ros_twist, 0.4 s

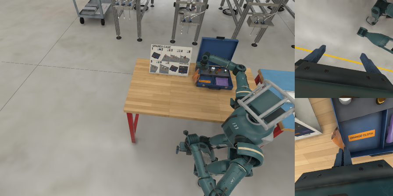R 378 -621 118, 4 1 -100, -98 -18 -4, 3. L 361 247 167, 0 0 -100, -97 -26 0, 110. Base. Camera 475 711 1272, 20 -59 -79, -95 -32 0

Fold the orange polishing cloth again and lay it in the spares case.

right_twist: {linear: {x: -0.071, y: -0.015, z: -0.041}, angular: {x: 0.03, y: -0.15, z: 0.00}}
right_gripper: {position: 0.000}
left_twist: {linear: {x: 0.000, y: 0.000, z: 0.000}, angular: {x: 0.00, y: 0.00, z: 0.00}}
left_gripper: {position: 0.110}
cmd_vel: {linear: {x: 0.000, y: 0.000}, angular: {z: 0.000}}
